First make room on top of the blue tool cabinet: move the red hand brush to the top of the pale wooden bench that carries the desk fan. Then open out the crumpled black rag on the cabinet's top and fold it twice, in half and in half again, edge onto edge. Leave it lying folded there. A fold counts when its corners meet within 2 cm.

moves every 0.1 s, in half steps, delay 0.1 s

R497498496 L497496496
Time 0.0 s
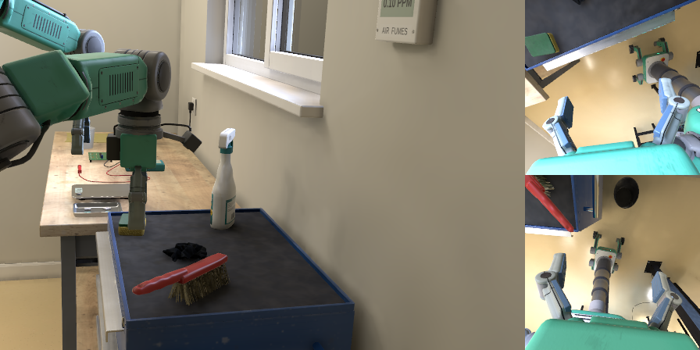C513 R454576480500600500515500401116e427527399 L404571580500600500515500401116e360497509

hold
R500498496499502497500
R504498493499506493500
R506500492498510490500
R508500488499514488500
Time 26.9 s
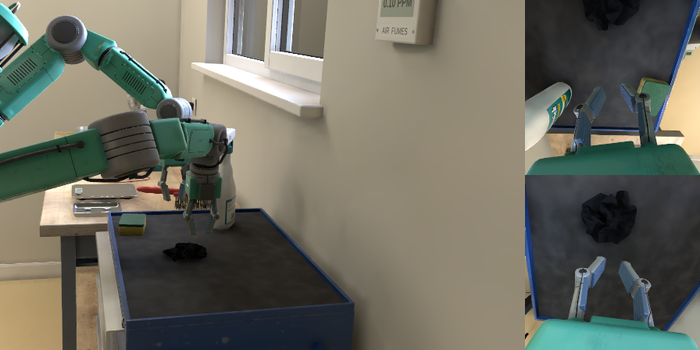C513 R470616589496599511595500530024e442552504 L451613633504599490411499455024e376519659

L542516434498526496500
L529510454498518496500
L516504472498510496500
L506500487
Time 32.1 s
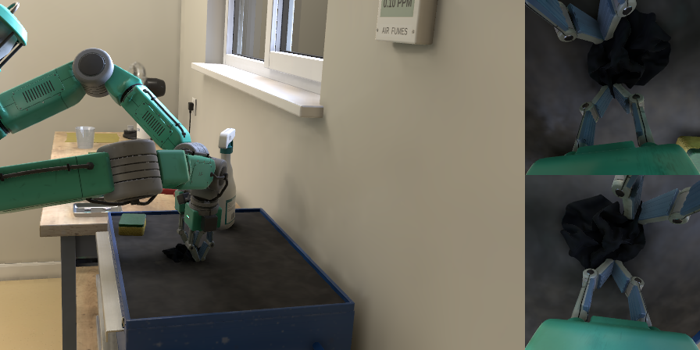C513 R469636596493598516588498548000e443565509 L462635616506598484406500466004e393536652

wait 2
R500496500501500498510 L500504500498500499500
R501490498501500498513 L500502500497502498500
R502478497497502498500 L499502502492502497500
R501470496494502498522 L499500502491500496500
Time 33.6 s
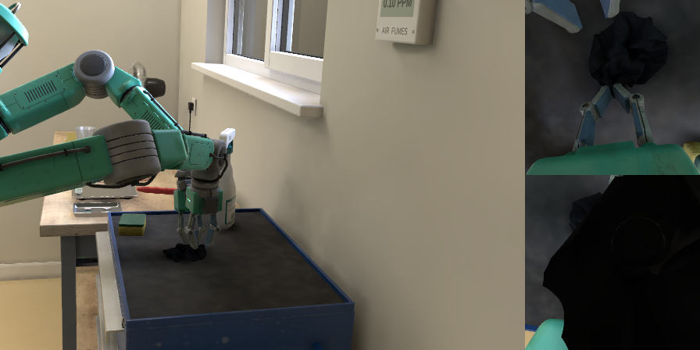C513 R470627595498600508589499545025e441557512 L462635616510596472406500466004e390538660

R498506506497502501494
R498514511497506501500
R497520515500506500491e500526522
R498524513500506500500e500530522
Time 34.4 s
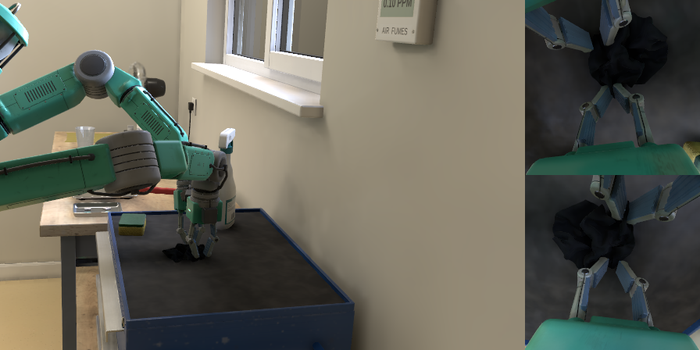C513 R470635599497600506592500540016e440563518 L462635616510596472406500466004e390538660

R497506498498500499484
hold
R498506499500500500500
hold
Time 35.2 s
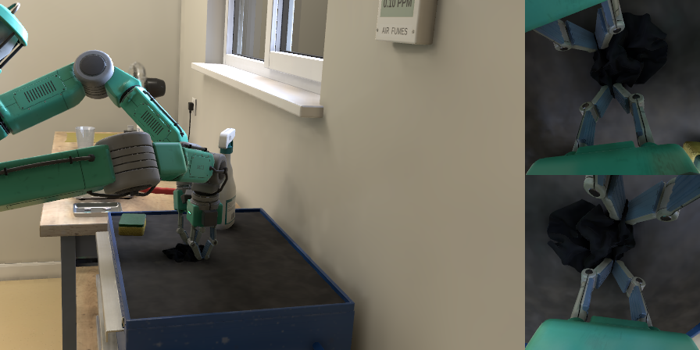C513 R470636599497600506592500540003e440564519 L462635616510596472406500466004e390538660

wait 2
R495500494502500501500 L497496498502500501500
R492492487506502502500 L495488494504498501500
R490476479509502504500 L491474489508498503500
R486460471511502505500 L487460484509498504500
R482450463511504505500 L481452478509498504500
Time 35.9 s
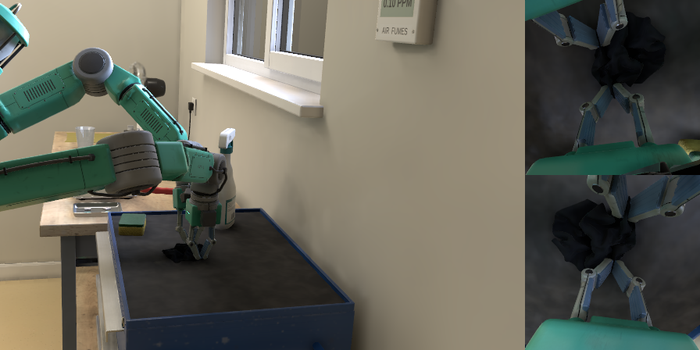C513 R469633597495599510592500539003e442560511 L461632615509597476406500465004e389533656

R479446456511506505500e511480435 L478448473508498506500
R477444453508506506500 L477446470505502506500
R473446450503506507500 L475446466504504505500
R472446452499506504500 L473448465502506504500
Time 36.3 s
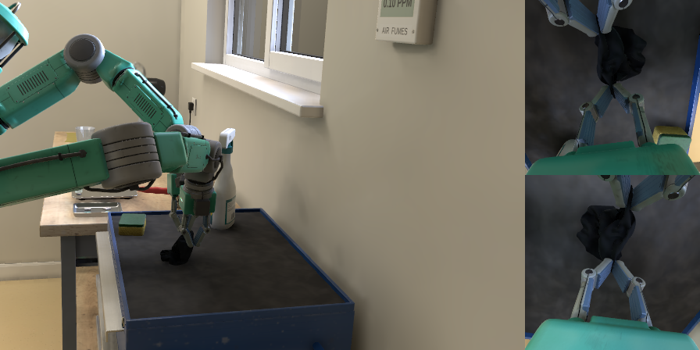C513 R464622587492598518594501535003e443553496 L457621610505598481406498465004e386525651

R469448452498506503500 L472448466499506504500
R471450454498506506500e494480455 L472448466497506505500
R473450455498506506500e493484457 L474450468498508503500
R475456459498506503500e492482463 L478458473499506504500
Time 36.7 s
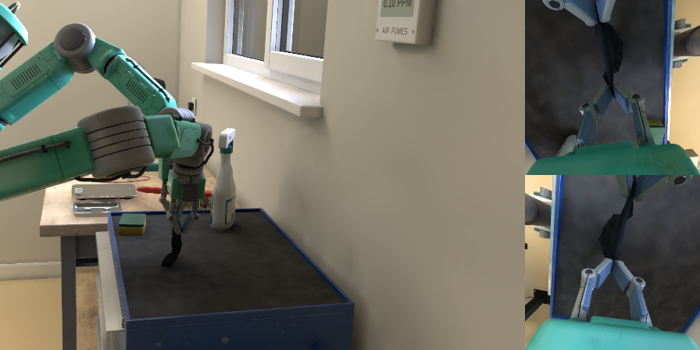C513 R458611577490598518595504530003e441547485 L451610602501598481405495470004e381519649

R479464466498506503500 L480464476499504504500
R484474477 L485472483499504502500
R490484486 L490482490
R496490495
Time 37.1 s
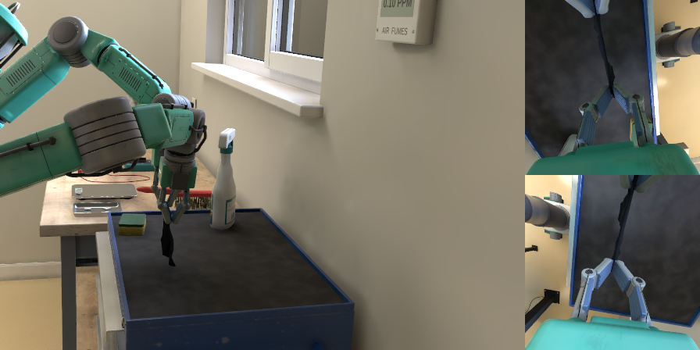C513 R455604570489598517596506527003e439543479 L448603597499598480404494473004e379517647

L497496501499500502500
L499498502
R497498501
hold
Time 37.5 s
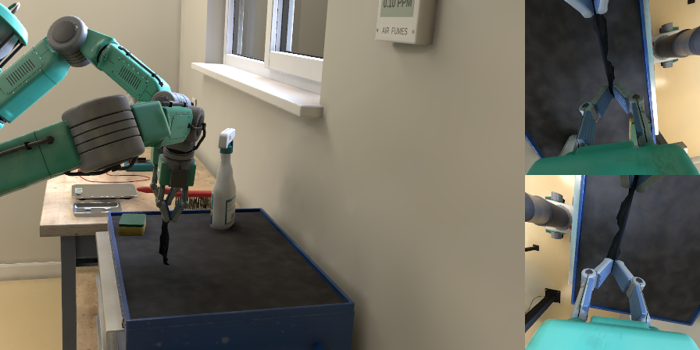C513 R455604570488598517596507527003e439543479 L448603597498598480404493473004e380517647

hold
L496498502
hold
hold
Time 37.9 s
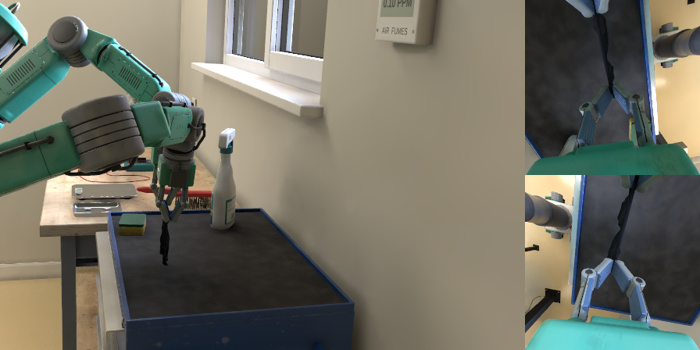C513 R455604570488598517596507527003e439543479 L447603597498598480404493473004e380517647

L498496503
hold
hold
hold
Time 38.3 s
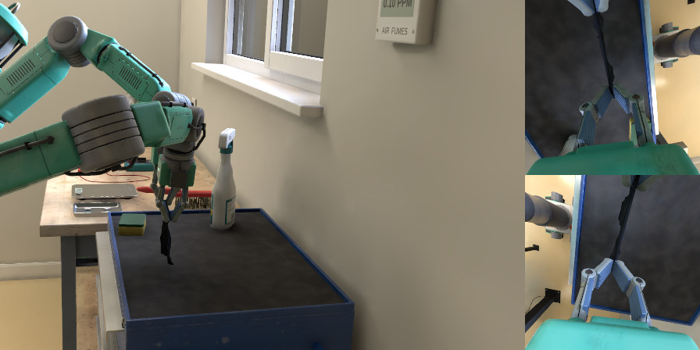C513 R455604570488598517596507527003e439543479 L448603597498598480404493473004e380517648

hold
hold
hold
hold
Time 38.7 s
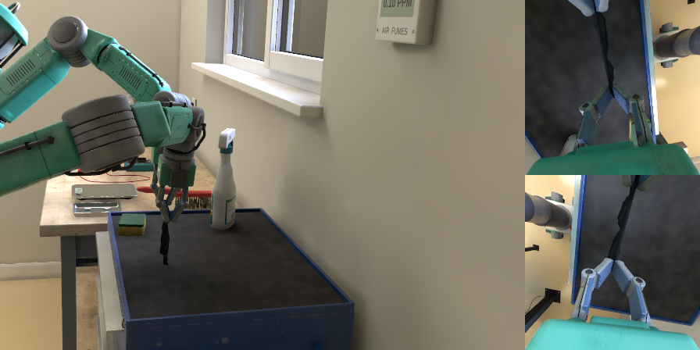C513 R455604570488598517596507527003e439543479 L448603597498598480404493473004e380517648

hold
R506496502 L503498502
R515496506 L514498505501500498500
R529498510499502497500 L529498510502500497500
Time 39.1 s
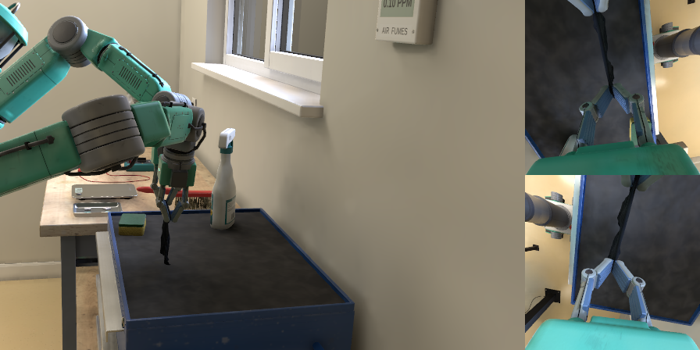C513 R456603570489598517596507527003e440544480 L448603598498598480404493473004e381518647

R541498514501502496500 L543498515501500496500
R555498518502500494500e510520531 L555500518501500496500
R564498520 L560502522502500494500
R556506517500500500500 L554508517501500498500
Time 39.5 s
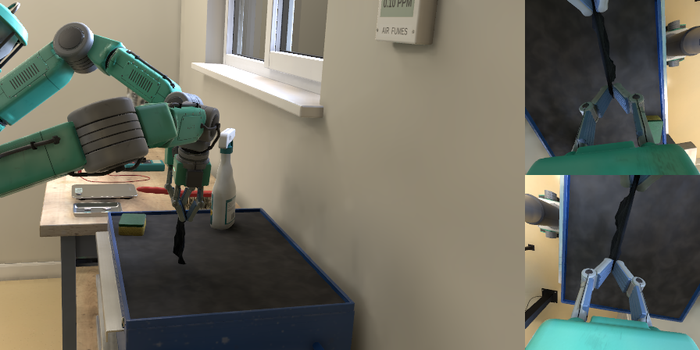C513 R467604574491598518596504527003e441546486 L459604601501598481404496473004e386524645

R538514512498502503500 L535514512498500506500
R513524506496500509500 L513524506497500512500
R491530499494500515500 L493532500495500514500
R473538494496500517500 L473538494495500514500
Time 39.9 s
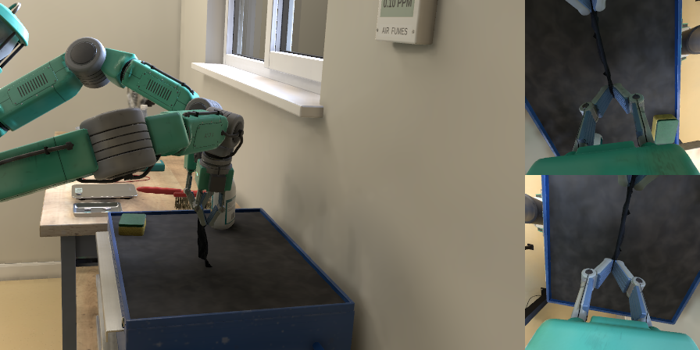C513 R474608576485598516596510527003e443551492 L466608603495598479404490473004e392532644

R462542488497500515500 L459542489495500514500
R456544487497500512500e510532490 L455542488497500512500
R453542487496500509500 L453542487498500511500
R453540487497500508500 L455540488497500508500
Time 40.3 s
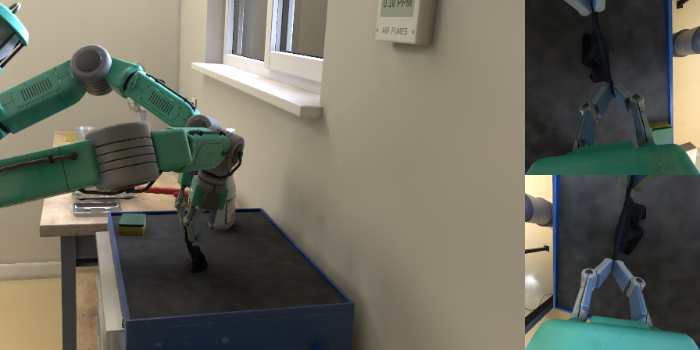C513 R466618573475596513594521526003e444556489 L458618600485596476406479474004e393534646

R455540488497500508500 L454540490497500508500
R455540488497500508500 L454540490499500509500
R456540487497500508500 L456540490499500509500
R462534488498500506500e505526489 L461536490498500506500
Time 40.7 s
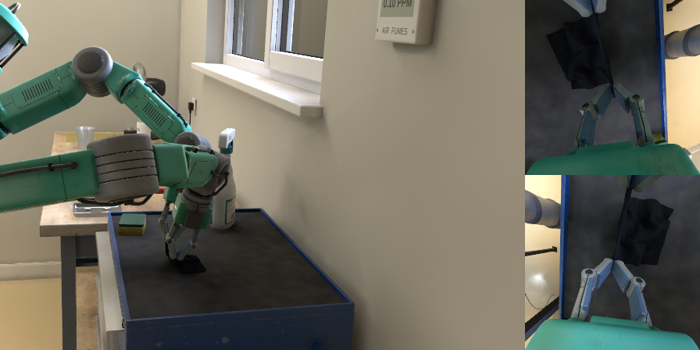C513 R456628571470595511593527526003e445559486 L449628598479595475407473474004e394536648

R468528490498500506500 L467528492498500503500
R475518495499500504500 L475518495498500503500
R483510496 L482510498
R491502499499500502500
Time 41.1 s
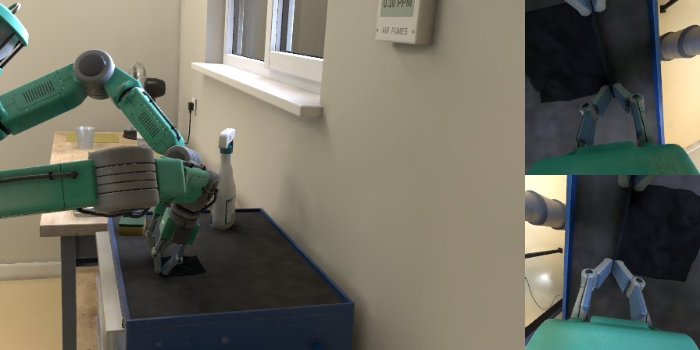C513 R450634569466594510592530525003e446562484 L442634596476593474408470475004e394537649

hold
hold
R497496501500500500517 L497496501500500500516
R496494499 L496494499
